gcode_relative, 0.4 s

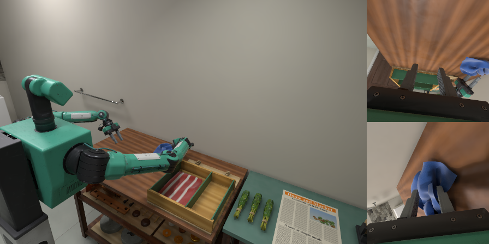R 862 -128 43, 39 71 -59, -28 -52 -81, 36. L 565 141 158, 0 -65 -76, 100 0 0, 40. Base. Camera -354 -872 912, 80 44 -41, 50 -86 5

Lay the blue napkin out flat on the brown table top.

T1 G91 G1 X-1.2 Y-0.7 Z-1.9 A0.0 B0.1 C0.5 S31.1
T2 G91 G1 X0.1 Y-0.3 Z-0.1
